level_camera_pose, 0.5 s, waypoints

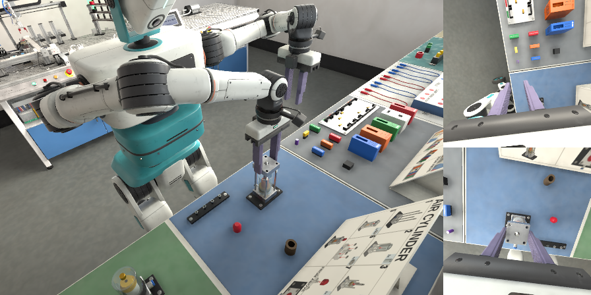R 97 537 547, 0 100 0, -76 0 -65, 57. L 219 450 778, 0 100 0, 65 0 -76, 37. Base. Camera 684, -4 65 76, 100 7 0
R524634387500600500424500435057 L555612444500600500565500424037 B500500500

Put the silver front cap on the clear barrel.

R524636387500600500424500435048
